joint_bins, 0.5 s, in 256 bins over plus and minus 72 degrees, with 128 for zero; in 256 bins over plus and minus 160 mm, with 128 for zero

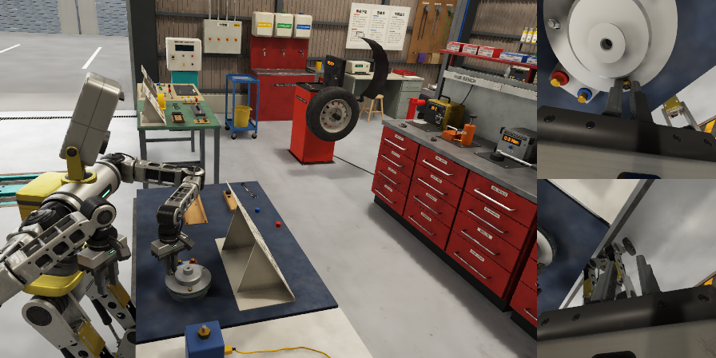R joints 108 87 -75 132 -66 114 -110, 263 -332 231, 0 0 -100, -35 -94 0, 29. L joints 84 7 -89 103 84 -91 55, 335 -51 69, 0 0 -100, -66 -75 0, 12. Torso joints 399. Base. Camera 657 -1073 886, -2 91 -41, 100 5 6

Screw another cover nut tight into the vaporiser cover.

128 128 128 128 128 128 128 68 128 128 128 128 128 128 127 63 128 128 128 128
